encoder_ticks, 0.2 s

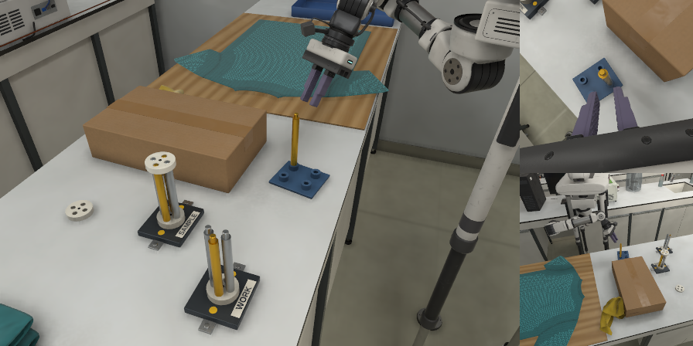R joints 36 102 -65 137 -80 72 35, 511 275 187, 15 47 -87, 95 -31 0, 21. Torso joints 648. Base. Camera 104 1039 634, 47 -64 -61, -81 -58 -1
2463,3210,1311,3608,1141,2872,2441,21,648,0,0,2048

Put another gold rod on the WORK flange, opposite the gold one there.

2439,3204,1258,3609,1091,2847,2458,31,648,0,0,2048
